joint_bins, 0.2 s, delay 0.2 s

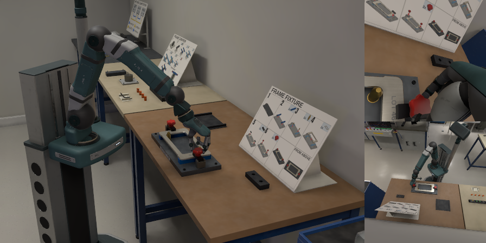R joints -15 13 118 19 4, 533 149 85, -12 1 -99, 97 21 -11, 15, tips 12 25 124, 15 67 125, 7 44 67. Torso joints 549. Base. Camera 1259 -1151 807, -49 79 -38, 85 52 0

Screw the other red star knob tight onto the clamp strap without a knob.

130 124 137 116 165 0 129 129 128 128 128 128 128 128 127 128 128 128 128
